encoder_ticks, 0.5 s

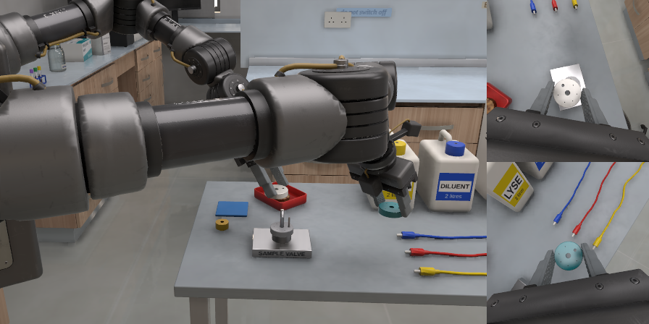R joints 91 12 -97 60 -60 -14 -56, 757 -114 127, 51 11 -86, 20 -98 0, 46. L joints 107 21 -124 97 -30 2 -70, 612 64 129, 28 -44 -85, -85 -53 0, 47. Torso joints 753. Camera 89 -722 537, 46 81 -35, 87 -49 0
3086,2184,947,2732,1371,1889,1414,46,3264,2284,634,3150,1703,2073,1254,47,753

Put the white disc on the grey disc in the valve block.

3087,2185,948,2734,1370,1888,1415,37,3234,2239,615,3048,1751,2221,1059,37,754
